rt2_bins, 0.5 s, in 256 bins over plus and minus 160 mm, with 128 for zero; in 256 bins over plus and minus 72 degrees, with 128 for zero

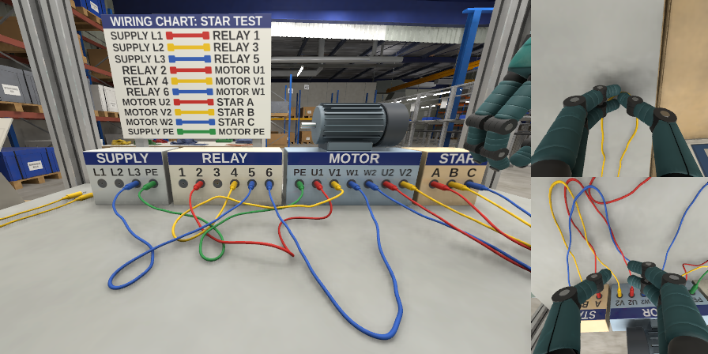R 441 -311 148, 23 0 -97, 1 100 0, 22, tips 0 -20 146, 12 19 147, -12 19 147. L 378 546 23, -1 0 -100, 14 99 0, 0, tips 0 6 143, 12 -6 145, -12 -7 145. Base. Head 0 15. Camera 199 0 183, 97 0 -26, 0 -100 0

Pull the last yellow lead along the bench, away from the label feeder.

0 128 128 128 128 128 128 210 128 128 128 128 128 128 128 128 128 128 128 124 128 128 128 246 128 132 130 128 126 129 128 125 130 128 128 128 128 128
